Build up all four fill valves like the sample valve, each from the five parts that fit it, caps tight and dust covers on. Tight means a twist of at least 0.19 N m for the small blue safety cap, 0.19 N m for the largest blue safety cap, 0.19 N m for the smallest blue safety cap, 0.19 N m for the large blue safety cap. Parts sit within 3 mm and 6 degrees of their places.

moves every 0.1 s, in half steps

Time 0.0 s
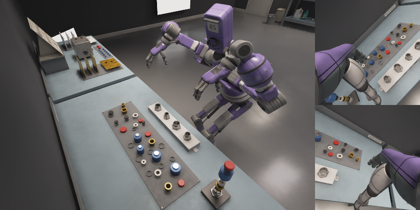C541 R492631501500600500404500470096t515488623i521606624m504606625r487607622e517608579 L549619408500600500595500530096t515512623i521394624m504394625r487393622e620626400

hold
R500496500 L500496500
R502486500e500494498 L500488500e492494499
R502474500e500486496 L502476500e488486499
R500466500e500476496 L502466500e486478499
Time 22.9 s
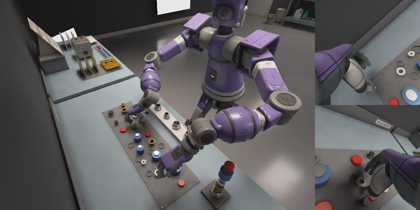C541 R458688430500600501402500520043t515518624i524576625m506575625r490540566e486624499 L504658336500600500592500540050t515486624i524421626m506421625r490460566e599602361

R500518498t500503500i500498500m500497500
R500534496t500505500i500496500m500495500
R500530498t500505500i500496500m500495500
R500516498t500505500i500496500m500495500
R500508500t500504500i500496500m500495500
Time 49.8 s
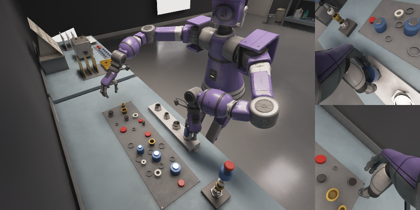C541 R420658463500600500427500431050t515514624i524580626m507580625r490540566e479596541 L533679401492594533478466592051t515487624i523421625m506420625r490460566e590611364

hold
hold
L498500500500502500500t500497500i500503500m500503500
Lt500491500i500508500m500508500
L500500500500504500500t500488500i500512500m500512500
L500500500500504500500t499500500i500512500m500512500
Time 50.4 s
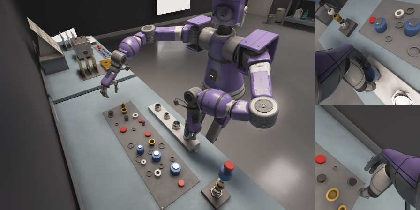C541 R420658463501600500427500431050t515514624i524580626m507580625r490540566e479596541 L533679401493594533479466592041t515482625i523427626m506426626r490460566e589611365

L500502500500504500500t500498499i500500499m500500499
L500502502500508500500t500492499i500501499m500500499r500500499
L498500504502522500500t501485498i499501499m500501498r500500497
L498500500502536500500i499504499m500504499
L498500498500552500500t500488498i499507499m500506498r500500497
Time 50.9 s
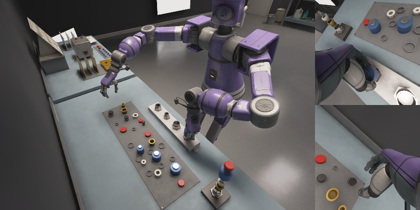C541 R420658463501600500427500431050t515514624i524580626m507580625r490540566e479596541 L533679401498594534494466594040t516481624i523426625m506426625r490460563e590610364

L496500498500568500500r500500497e515480493
L494500501502586500500t499489498
L494500503502602500500t498488498r500500497
L496500502502610502500e525476492
L496500504502608502500m500505499r500499497
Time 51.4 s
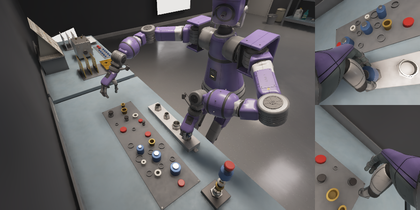C541 R420659463501600500427501431050t515514624i524580626m507580625r490540566e479596541 L532679401524594524565466568040t516481624i523427625m506427625r490460559e595605362

L498500504500608500500
L499500506500608500500e508478495
L501502506502608498500r500499499
L503500506502610498500
L503500506502610498500
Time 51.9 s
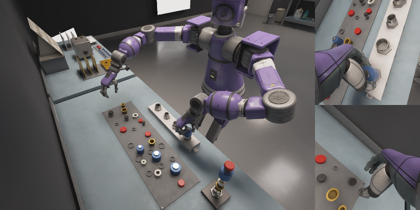C541 R420658463501600500427500432050t515514624i524580626m507580625r490540566e479596541 L532679402533594492592466481040t516481624i523427625m506426625r490458557e597600361

L504502504502610498500m500506499r500499499e480482502
L504502504500610498500
L506502501500606498500
L506502501500610498500
L508500499500610498500e465494507
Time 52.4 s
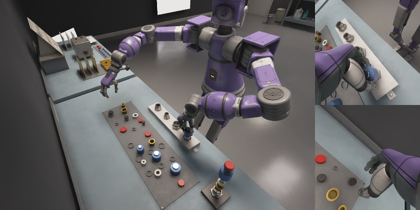C541 R420659463501600500427500431050t515514624i524580626m507580625r490540566e479596541 L532679402511594468533466412040t516481624i523427626m506426625r490457556e591597362

L508502499500610498500e463494507
L508502497498612498500e463496509
L506500495498610498500e465498509
L506500495498612496500
L505502493498610498500
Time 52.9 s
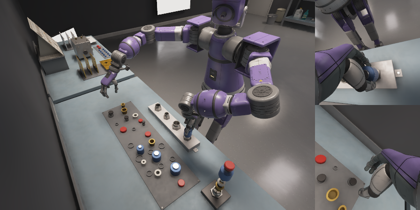C541 R420659463501600500427501431050t515514624i524580626m507580625r490540566e479596541 L533679402479594473442466426040t515481624i523427625m506426625r490457556e583596364

L503500494498610500500e471490511
L503500494498610500500
L501502494498606500500
L499502494498592500500e484488505
L499500494498574500500
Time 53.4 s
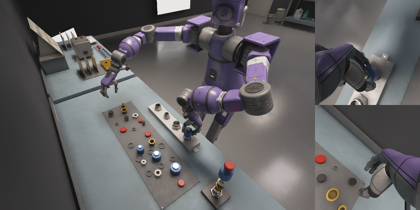C541 R420658463501600500427500431050t515514624i524580626m507580625r490540566e479596541 L533679402466594503406466507040t515481624i523427625m506427625r490457556e577594366

L500500498500542500500
hold
hold
hold
Lt500494499i500503499m500503499
L500500500500496502500t499500500i499500500m500501500
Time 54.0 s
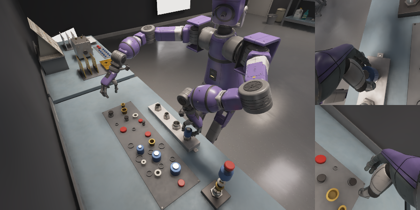C541 R420658463501600500427500431050t515514624i524580626m507580625r490540566e479596541 L533679401468594509409466524040t515481624i523427625m506427625r490457556e577593366

L500500500500494502500t500501500i500499500m500499500
L500500500500490500500t500501500i500498500m500498500
L500500502500468500500t500501500i500498500m500497500
L500500504500440500500t500502500i500497500m500497500
L501500506500414500500t500504500i500495500m500496500r500501504e510508497
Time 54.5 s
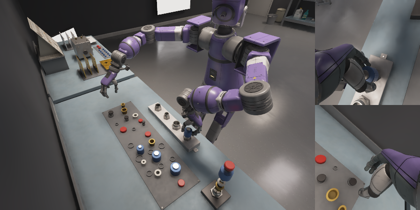C541 R420658463501600500427500431050t515514624i524580626m507580625r490540566e479596541 L533679402466594500406466500046t515485624i523424625m506423625r490457556e578594366

L499500506500396502500r500502506
L497500506500390502500t500501500r500502507
L497502506500390500500r500501505e521506492
L494500505500390500500r500500504
L494500503500388500500
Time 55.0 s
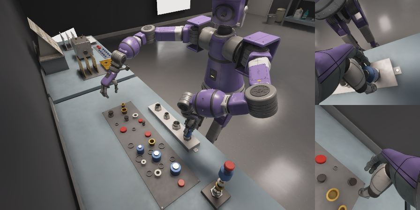C541 R420659463501600500427501431050t515514624i524580626m507580625r490540566e479596541 L533679402482594471449465421052t515487624i523420625m506420625r490460564e583596364

L494500503500388500500e533502491
L494500501500388500500
L494500499500392502500
L494500499500390502500e533500493
L494500497500388502500
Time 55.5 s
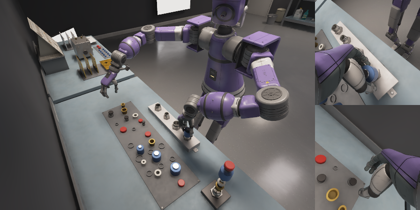C541 R420658463501600500427500431050t515514624i524580626m507580625r490540566e479596541 L532679402516594469543465417052t515487624i523420625m506420625r490459566e591597362

L496500496500390500500
L498500496502390500500
L497500494500388502500e520508496
L499500494500390502500
L499500494500390500500
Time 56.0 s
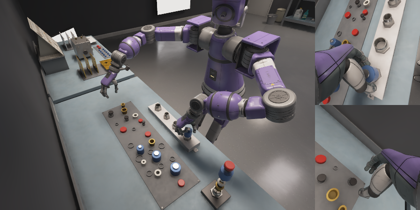C541 R420659463501600500427501431050t515514624i524580626m507580625r490540566e479596541 L532679402534594497594466494052t515487624i523420625m506420625r490459566e597600361

L499500494500388500500
L501500494500388500500e490518505
L503500494500388500500
L506500495500388500500
L506502497498390500500e473522509
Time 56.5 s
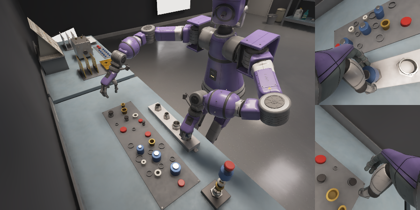C541 R420658463501600500427500431050t515514624i524580626m507580625r490540566e479596541 L533679401520594529553465577052t515487624i523420625m506420625r490459566e595606362

L506500499498390500500
L506500499500406500500
L504502500500424500500e481514508
L502502502500458500500
L500500500500484500500
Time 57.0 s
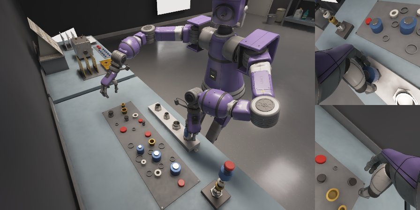C541 R420658463500600500427500431050t515514624i524580626m507580625r490540566e479596541 L533679401494594534485466593052t515487624i523420625m506420625r490459566e590610364

hold
hold
L500500500500502498500t500497500i500503500m500503500
L500500500500504500500t500491500i500508500m500508500
L500500500500504500500t500488500i500512500m500512500
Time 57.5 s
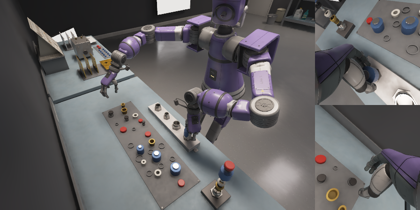C541 R420658463501600500427500431050t515514624i524580626m507580625r490540566e479596541 L533679401494594534484466593046t515484625i523424625m506424625r490459566e590610364

L500500500500504500500t500501500i500512500m500512500
L500500500500504500500t500498499i500500499m500500499
L500500502500506500500t501492498i500501499m500501498r500500499
L498500504500520500500t501485498i499502499m500502498r500500497
L498500500500536500500t500486498i499505499m500504499
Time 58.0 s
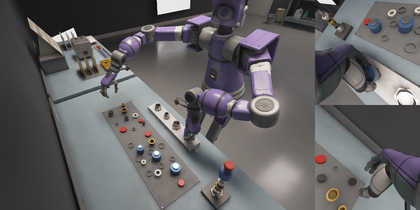C541 R420658463501600500427500431050t515514624i524580626m507580625r490540566e479596541 L533679401496594534489466593041t516483624i524427625m506427625r490459565e590609364

L496500498500554500500t499488499m500505499r500500497
L496500498500568500500r500500497
L494500501502586500500t499489498e521478490
L494500503502600500500r500499497
L496500504500606500500
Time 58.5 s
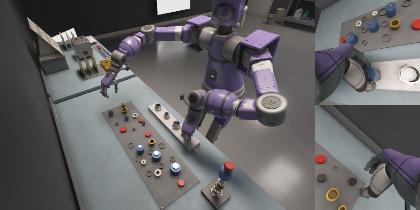C541 R420659463501600500427500431050t515514624i524580626m507580625r490540566e479596541 L532679401520594528554466577040t516482624i523427625m506427625r490459560e594605362

L496500504500610500500e519476492
L497500506502610500500r500499497
L499500506502608500500
L501500506502608500500e502478498
L503500506502612498500
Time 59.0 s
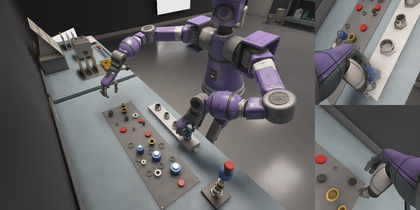C541 R420658463500600500427500432050t515514624i524580626m507580625r490540566e479596541 L532679402534594497594466495040t516482624i523426625m506426625r490457556e597600361

L503500506500610498500
L505502506500610498500
L506500503500610498500e474486502
L506500503502608498500
L506502501500608498500
